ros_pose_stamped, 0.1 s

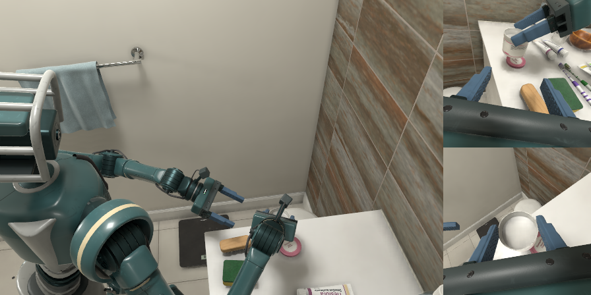R 426 -410 124, 71 26 -65, 33 -94 0, 62. L 375 -290 108, 30 -88 -36, -95 -32 0, 82. Camera -91 -682 1002, 52 47 -71, 63 -78 -6
right_pose: {position: {x: 0.4265, y: -0.4100, z: 0.1245}, orientation: {x: -0.896, y: -0.153, z: -0.410, w: 0.072}}
right_gripper: {position: 0.0619}
left_pose: {position: {x: 0.3753, y: -0.2897, z: 0.1077}, orientation: {x: 0.669, y: -0.481, z: 0.461, w: 0.330}}
left_gripper: {position: 0.0817}

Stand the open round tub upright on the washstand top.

right_pose: {position: {x: 0.4557, y: -0.4607, z: 0.1244}, orientation: {x: -0.905, y: -0.076, z: -0.418, w: 0.033}}
right_gripper: {position: 0.0508}
left_pose: {position: {x: 0.3658, y: -0.2616, z: 0.1247}, orientation: {x: 0.670, y: -0.480, z: 0.460, w: 0.330}}
